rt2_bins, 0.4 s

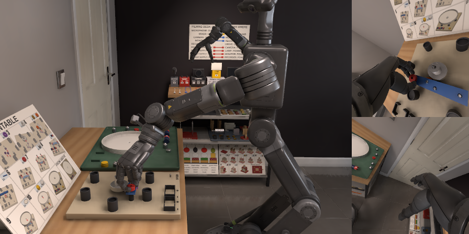R 305 -330 353, 0 0 -100, 100 0 0, 96, tips 15 -12 123, 21 106 124, 4 106 125, -13 107 122, -28 104 102. L 360 618 73, 0 0 -100, -52 -85 0, 17, tips 14 -29 124, 23 -62 125, 6 -61 125, -10 -43 56, -22 -42 51. Base. Camera 40 1368 524, 23 -93 -28, -97 -24 1

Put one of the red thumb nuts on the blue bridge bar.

0 128 128 128 128 128 128 0 128 128 128 128 128 128 128 128 128 128 128 128 128 128 128 128 128 128 128 128 79 248 128 128 128 128 128 128 128 128 128 128 128 128 128 128 128 128 128 128
